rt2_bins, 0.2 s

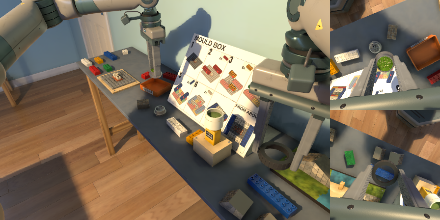R 628 -49 233, -2 0 -100, -45 90 1, 58. L 587 506 176, 0 0 -100, 0 100 0, 39. Camera 342 -256 559, 27 77 -58, 92 -38 -6

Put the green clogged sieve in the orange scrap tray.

0 128 128 128 128 128 128 158 131 141 124 128 128 128 183
